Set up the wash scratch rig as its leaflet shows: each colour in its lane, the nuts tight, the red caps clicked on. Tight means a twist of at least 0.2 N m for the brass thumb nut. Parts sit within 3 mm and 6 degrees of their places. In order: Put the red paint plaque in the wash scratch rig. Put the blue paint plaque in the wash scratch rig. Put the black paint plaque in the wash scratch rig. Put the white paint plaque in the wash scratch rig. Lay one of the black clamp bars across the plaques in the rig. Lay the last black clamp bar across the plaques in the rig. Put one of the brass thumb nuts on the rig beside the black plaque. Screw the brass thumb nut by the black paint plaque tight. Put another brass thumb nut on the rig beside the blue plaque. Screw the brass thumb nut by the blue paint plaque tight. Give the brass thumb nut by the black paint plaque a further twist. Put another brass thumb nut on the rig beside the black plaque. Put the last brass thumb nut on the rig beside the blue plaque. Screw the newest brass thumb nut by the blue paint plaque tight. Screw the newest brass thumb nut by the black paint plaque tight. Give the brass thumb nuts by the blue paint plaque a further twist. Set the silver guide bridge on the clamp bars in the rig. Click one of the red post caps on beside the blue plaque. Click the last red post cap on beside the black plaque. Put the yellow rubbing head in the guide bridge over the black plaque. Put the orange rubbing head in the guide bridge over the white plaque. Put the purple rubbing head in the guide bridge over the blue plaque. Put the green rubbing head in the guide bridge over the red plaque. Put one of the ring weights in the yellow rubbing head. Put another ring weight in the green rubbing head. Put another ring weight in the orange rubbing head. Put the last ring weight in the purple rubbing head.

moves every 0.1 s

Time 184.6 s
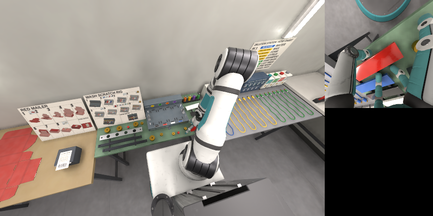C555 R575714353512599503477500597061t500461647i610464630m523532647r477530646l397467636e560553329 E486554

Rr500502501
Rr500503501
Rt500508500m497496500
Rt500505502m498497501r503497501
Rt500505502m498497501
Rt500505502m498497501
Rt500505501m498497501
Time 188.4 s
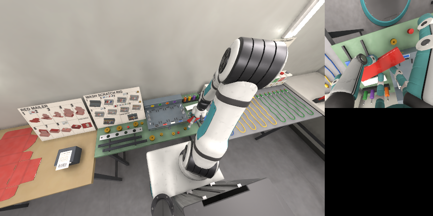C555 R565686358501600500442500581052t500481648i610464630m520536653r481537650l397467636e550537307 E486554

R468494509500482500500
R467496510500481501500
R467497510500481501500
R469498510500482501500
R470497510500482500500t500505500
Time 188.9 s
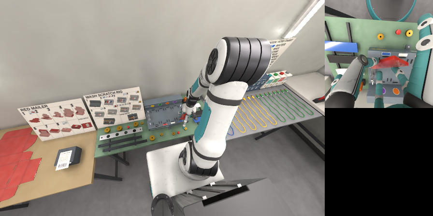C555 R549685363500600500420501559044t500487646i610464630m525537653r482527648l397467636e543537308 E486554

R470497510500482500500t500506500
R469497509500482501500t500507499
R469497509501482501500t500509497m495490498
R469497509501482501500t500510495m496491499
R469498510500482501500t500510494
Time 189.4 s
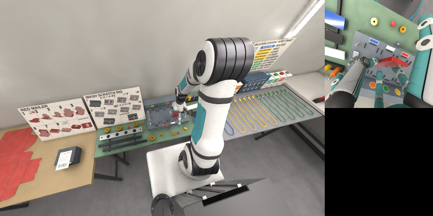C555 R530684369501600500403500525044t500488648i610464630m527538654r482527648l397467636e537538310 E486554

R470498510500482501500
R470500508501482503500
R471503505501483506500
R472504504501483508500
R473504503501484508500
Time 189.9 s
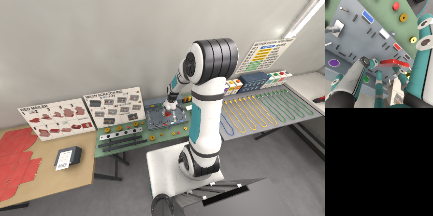C555 R513685372492600500401492492044t500491646i610464630m528539654r482527648l397467636e531540313 E486554

R476507503501486508500
R479512502501488507500
R487518502501492504500
R496521500
R501518499
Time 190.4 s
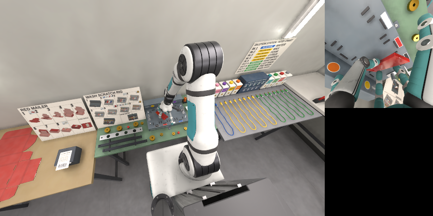C555 R505694373485599499404485477044t500491646i610464630m530538654r482527648l397467636e528545321 E486554

R502513500
R501507501
hold
hold
hold
R500498501
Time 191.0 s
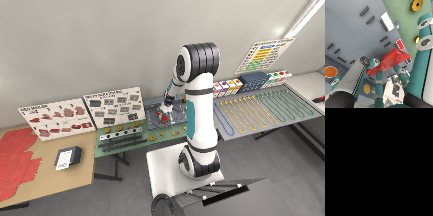C555 R505697373485599499404485477044t500491646i610464630m530538654r482527648l397467636e527547324 E486554

R500497500
R500496499
R501496499501501501500
R502497499501503501500
R502498499501506501500
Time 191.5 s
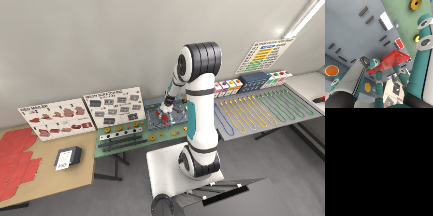C555 R506696373484599500404485479044t500491646i610464630m529538654r482527648l397467636e528546322 E486554

R502499499501507502500
R502499500502506502500
R502500500502506502500
R501501500502506502500
R501501500501506502500
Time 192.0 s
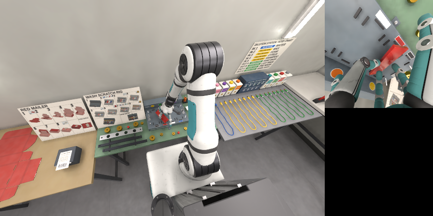C555 R506696373481598505402482491036t500495644i610464630m525532653r482527648l397467636e529545322 E486554

R502501499501506502500t500495502
R502501499502506502500
R501499499500500500500
hold
hold
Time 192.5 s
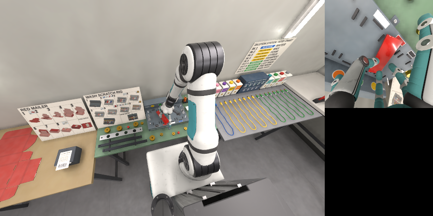C555 R506696373480598506402481494037t500488647i610464630m521528652r482527648l397467636e529545322 E486554

hold
hold
R500499498500498498500t500495501i503499499m501502498r497504499l494498496
R500500497499496496500t500476498m502504489r495506493l490497493
R499500496499493494500t500474494r495505493
R499499495498492493500
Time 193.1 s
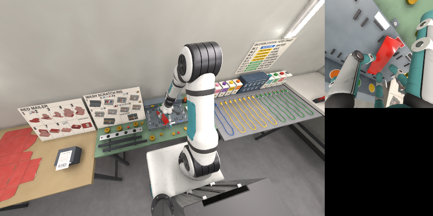C555 R506697372485599504402486488052t500470645i613463629m522529644r479530643l388464630e527546322 E486554

R500499494498491491500m501502495r499500495
R500500494498489490500t500499496m499499496
R499500494499487492500t500501499i500499500m498498498r502498498l502500501
R499500494499487495500t500501499i501500499m499500499r500499499l501500500
R499501493500486498500t500501500m499499499r501499499
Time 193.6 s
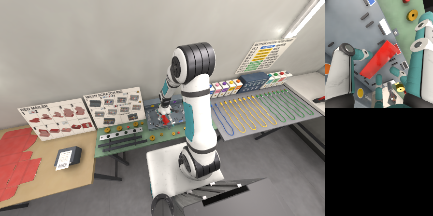C555 R506697369499600500405500468057t500463640i612463630m521529639r479530638l388464630e523546321 E486554

R499502494500485499500t500504499i499501501m498497499r502497499l502501502
R499502495500484500500t500500498i500500499m500500499r500501500l500500501
R499502496500485500500t500500499
R500505496500491500500i501499499l499499499
R500507497t500499500r499501500
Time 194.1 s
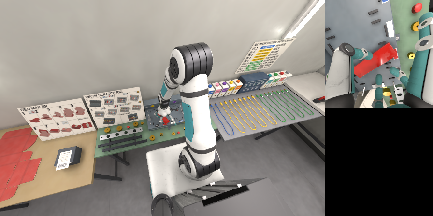C555 R504699367500600500417500445056t500464638i612464629m521529638r479530638l388463630e522547321 E486554

R501506498
R501504499l497499497
R501502499l497500497
Rl496499496
hold
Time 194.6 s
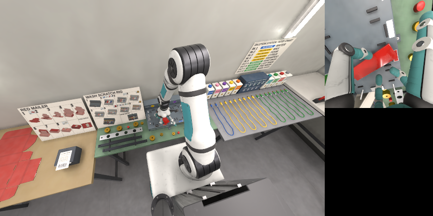C555 R504701367500600500417500445057t500463638i613463629m521529638r478530638l390464632e521548323 E486554

Rl498499498
Rl498499498
hold
R502499499l496499497
hold
R502499500l498500498
Rl499500499
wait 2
R501500499
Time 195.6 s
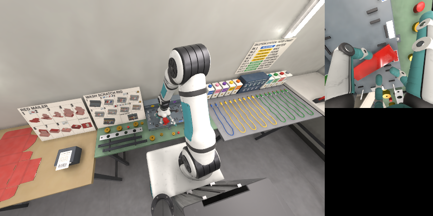C555 R505701367500600500417500445057t500463638i613463629m521529638r478530638l387464629e521548323 E486554

R501502499
R500503500
R500503500
R500503499
R499503499
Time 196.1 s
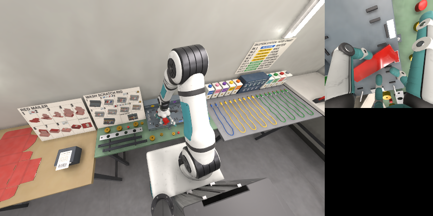C555 R504703367500600500417500445057t500463638i613463629m521529638r478530638l387464629e520549324 E486554

R499504500
R500504500
R501503499
R502503498
R501503498
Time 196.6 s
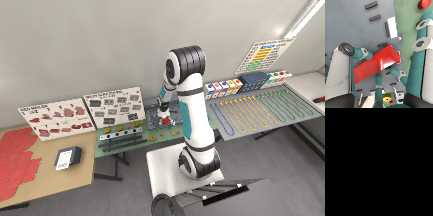C555 R504705367500600500417500445057t500463638i613463629m521529638r478530638l387464629e520550326 E486554

R501503499
R501502499
R501499500m500501501
Rm501501502
hold
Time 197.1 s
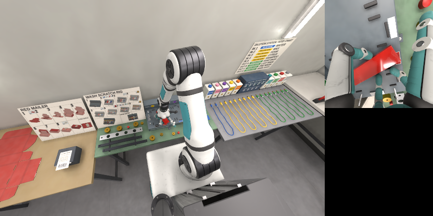C555 R504706367500600500417500445057t500463638i613463629m521529637r478530638l387464629e519551326 E486554

hold
Rm501501502
hold
Rt500503497m499499498r502498497
Rt500506495m497497495r503495495
Rt500505495
R501498499m497496496r503496497
R501498499m498496499r503496499
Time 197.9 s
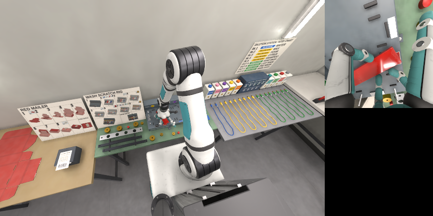C555 R504706366500600500417500445047t500468633i613463629m518526633r481525633l387464629e519551326 E486554

R501499499t500497504m498496500
Rt500496505m500499500
Rt500501501i499501501m499499499r501499499l501500501
Rt500506497i496501503m498498498r501498498l505501505
R501500500t500509495i494502505m497496497r501497498l506502505
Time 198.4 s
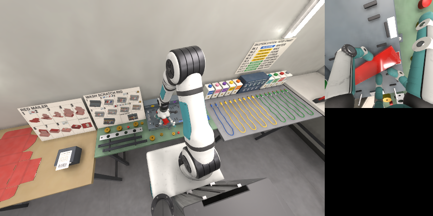C555 R504706366500600500417500445045t500466636i611464630m517524633r483524633l388464630e519551326 E486554

Rt500507496i494502505m498496497l506502505
R501500499t500507495i494502505m498494498r502495498l506502505
Ri494502505l506502505
Ri494502504l506502505
Ri494502504l506502504
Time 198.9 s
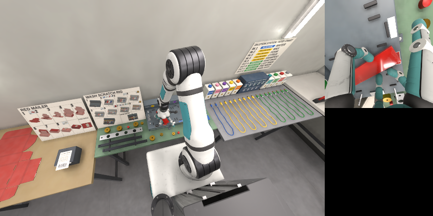C555 R504706367500600500417500445044t500468634i603467638m516524633r484524633l396466637e519551326 E486554

Ri494502504m499494497l506502504
Ri493502504l505502503
Ri493502504r501495498l506502504
Ri494502503l506503504
Ri494502503r500494498l506503504
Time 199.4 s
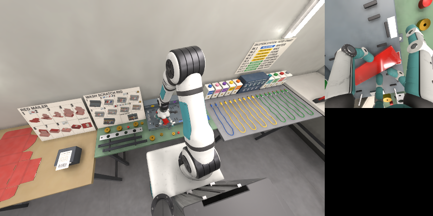C555 R504706367500600500417500445044t500468633i594469643m517524633r484524633l401467640e519551326 E486554

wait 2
Rt500504498i499500500m499496499r500496499l503502502
Rt500501500i501500499m500499500r500499500l500501500
Rt500500501m500501500r500501500l499500500
Rt500499500m501501500r499501500
Rt500499501r499501500
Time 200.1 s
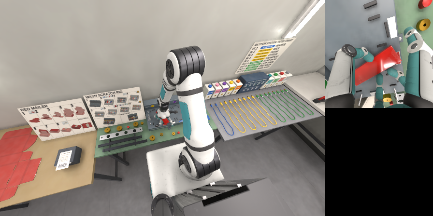C555 R504706367500600500417500445045t500468634i590471644m517524633r484525633l401467640e519551326 E486554

Rt500498502m501501500r499501500
hold
hold
Rl501500500
R501500500
Rt500501499
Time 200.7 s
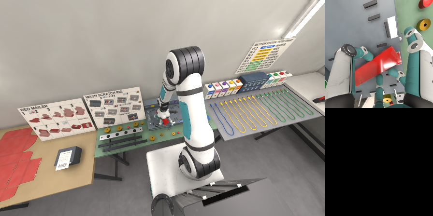C555 R504706367500600500417500445048t500466636i590471644m518525633r483526633l402467641e519551326 E486554

R501501499
R502501499
R502501499
R501501499
hold
R501501500l501501501
hold
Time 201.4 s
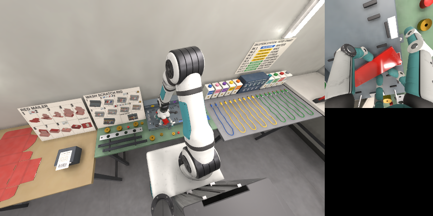C555 R504707367500600501417501445048t500466635i590471644m518525633r483526633l401467640e519551327 E486554

Rt500501500
Rl502501501
Rt500501500
Rt500501499i522493485m499497500r499498500l486497489
Rt500503498i522493486m499498499r500497499l487497490
Rt500505497i515495491m498496498r501495498l492498494
R501500499t500507496i496501503m497496497r503495497l505502504
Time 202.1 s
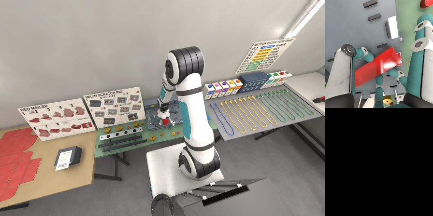C555 R504707367500600500417500445046t500467634i610464631m517524633r483525633l390464632e519552327 E486554

Ri494502505l506502505
Ri494502505m497496498l506502505
Ri494502504m498495498l506502504
R501499500i494502504l506502504
R501498500i495502504l506502504
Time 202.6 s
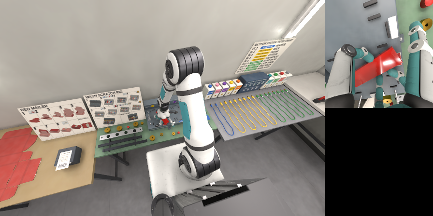C555 R504707367500600500417500445045t500468633i599468640m517525633r484525632l397467638e519552327 E486554

R501498499i494502504l506502504
R501498499i495502503l507502504
R501498499t500505498i499500500l507502504
R501498499i499500500r502494497
Ri498501501m498495497l507502504
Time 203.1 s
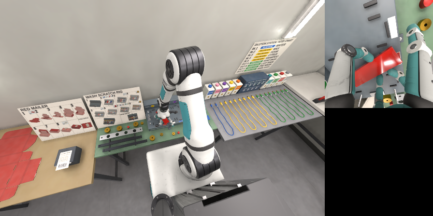C555 R504706367500600500417500445045t500468633i595469642m517524632r484525632l403468641e519551326 E486554

hold
Ri496501502l507503504
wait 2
Ri502499499l495498497
Ri504499498
Rm498496498l495498497
Ri503499498l495499496
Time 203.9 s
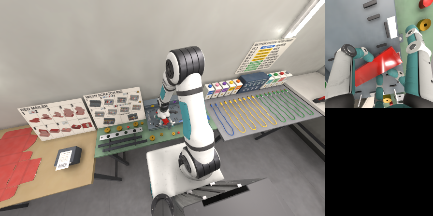C555 R504706366500600500417500445045t500467634i594469643m517524632r484525632l401467640e519551326 E486554

Rl496499497
Ri502499498l496499497
Ri503499498l495498496
Ri504499498
hold
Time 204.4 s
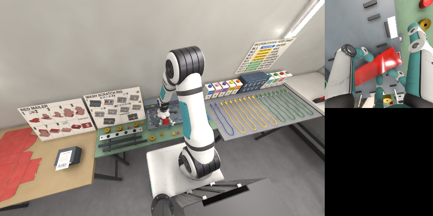C555 R504706366500600500417500445045t500467634i598468640m516524632r484525632l395465635e519551326 E486554

hold
R501498499
R501497499
R501496500500502501500
R500497501500505501500
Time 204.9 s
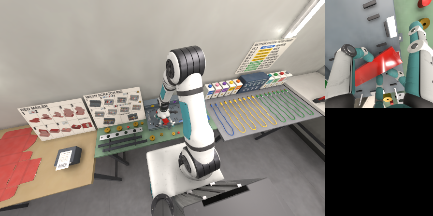C555 R504705367500600500415500447045t500467634i600468640m516524632r484525632l394464634e520551326 E486554

R500498502500508500500
R500499503501509500500
R500500503501509500500
R500500503501509500500
R500499504501509501500
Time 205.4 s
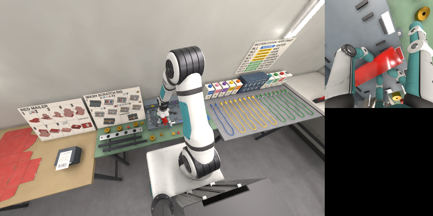C555 R503706368500600501408500461045t500467634i600468640m516524632r484525632l394464634e519551326 E486554

R500499504500510501500
R500499503500510500500
R500499503501509500500
R500499502501507500500
R500500501500505500500
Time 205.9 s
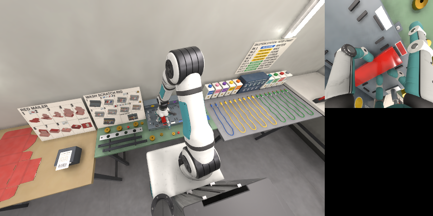C555 R502706370500600502403500477045t500467634i600468640m516524632r484525632l394464634e519552327 E486554

hold
R500501499
R501500499
hold
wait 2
R501500499
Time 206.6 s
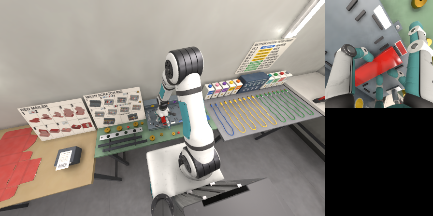C555 R502706370500600501402500478045t500467634i600468640m516524632r484525632l394464634e519552327 E486554

R501501499
R502501499
R502501499
R501501499
R501501500
